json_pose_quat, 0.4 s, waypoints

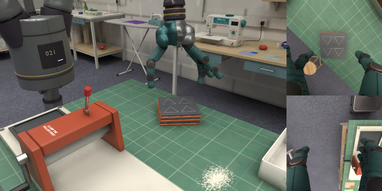R 625 -631 270, 0 0 -100, 0 100 0, 202, tips 0 -119 232, 37 116 235, 0 116 235, -37 116 235. L 934 159 123, 16 -10 -98, -68 -73 -3, 172, tips 0 102 232, 37 -164 207, 0 -99 234, -37 -154 215. Camera 1454 -533 486, -64 62 -45, 71 71 -3
{"right": {"position": [0.625, -0.631, 0.270], "rotation": [0.002, 0.000, -1.000, -0.002], "gripper": 0.202, "thumb": [0.000, -0.119, 0.232], "index": [0.037, 0.116, 0.235], "middle": [0.000, 0.116, 0.235], "ring": [-0.037, 0.116, 0.235]}, "left": {"position": [0.934, 0.159, 0.123], "rotation": [0.019, 0.927, -0.364, 0.092], "gripper": 0.172, "thumb": [0.000, 0.102, 0.232], "index": [0.037, -0.164, 0.207], "middle": [0.000, -0.099, 0.234], "ring": [-0.037, -0.154, 0.215]}}

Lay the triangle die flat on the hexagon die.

{"right": {"position": [0.626, -0.631, 0.270], "rotation": [0.001, 0.000, -1.000, 0.000]}, "left": {"position": [0.905, 0.160, 0.180], "rotation": [0.025, 0.927, -0.365, 0.083], "gripper": 0.173, "index": [0.037, -0.163, 0.208], "middle": [0.000, -0.100, 0.235], "ring": [-0.037, -0.162, 0.208]}}
